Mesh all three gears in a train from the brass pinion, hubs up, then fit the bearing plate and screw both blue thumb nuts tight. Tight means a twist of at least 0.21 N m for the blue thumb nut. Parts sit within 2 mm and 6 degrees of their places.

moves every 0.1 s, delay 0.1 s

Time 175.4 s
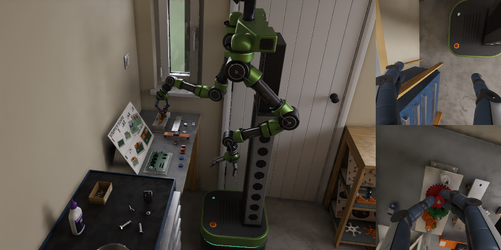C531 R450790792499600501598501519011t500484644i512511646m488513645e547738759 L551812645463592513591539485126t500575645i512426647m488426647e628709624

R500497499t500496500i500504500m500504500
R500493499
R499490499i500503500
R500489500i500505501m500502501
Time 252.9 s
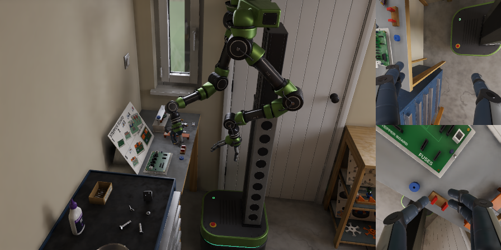C531 R482793685497600504442495581037t500473646i512527647m488526647e545709738 L551783645463592513591539485126t500575645i512426647m488426647e627681623

R517509466499494500500
R511506478
R506503487
hold
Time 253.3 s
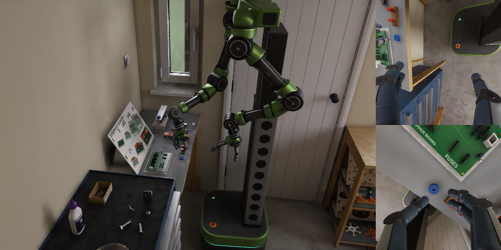C531 R487796674497600504437495578037t500473646i512527647m488526647e543708732 L551783645463592513591539485126t500575645i512426647m488426647e627681623

hold
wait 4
R500499502
hold
hold
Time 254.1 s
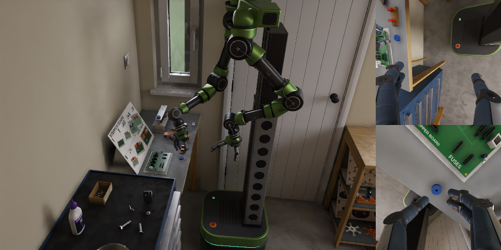C531 R487797673497600503437496578037t500473646i512527647m488526647e543708732 L551783645463592513591539485126t500575645i512426647m488426647e628681623

hold
hold
R501511499t500498500i500502500m500503500
R502521498
R502528497t500498500m500502500
